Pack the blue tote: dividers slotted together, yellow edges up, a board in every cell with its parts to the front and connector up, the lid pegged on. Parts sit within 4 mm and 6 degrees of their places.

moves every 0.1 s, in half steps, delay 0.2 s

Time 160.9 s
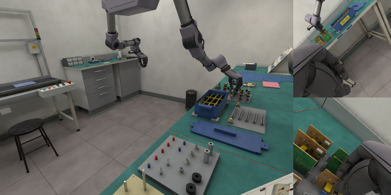C521 R650586495504600496582494443004t515537624i521556626m505556626r489540566l473537560e565502473 L488557614510599498431509572008t515465624i521442625m505442625r489460566l473462559e431499567

Rt500502500i500497499m500499500
Rt502513494i499492496m500494496r500500499l500500499
Rt504526487i499486493m500488492r500500497l500500497
Rt505535480i498481490m500484489
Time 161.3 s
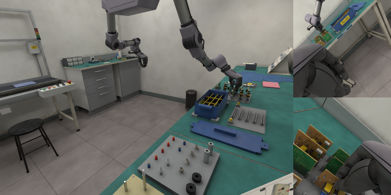C521 R650586495504600496582494443000t515539625i521553626m505553626r489540566l473537560e565502473 L489557614510599498431509572008t515465624i521442625m505442625r489460566l473462559e431499567

Rt505533482m500485491r500500497
Rr500500497l500500498
Rl500500498
R501498501r500500497l500500498
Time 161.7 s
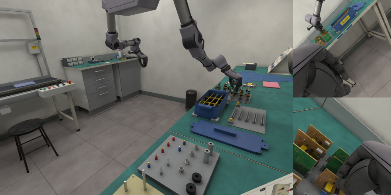C521 R650586495504600496582494443000t515541623i521552625m505551624r489540563l473537557e565502473 L488557614510599497431509572008t515465624i521442625m505442625r489460566l473462559e431499567

R501494501r500500497l500500498
R501486501
R499478501r500501498l500501498
R499472501
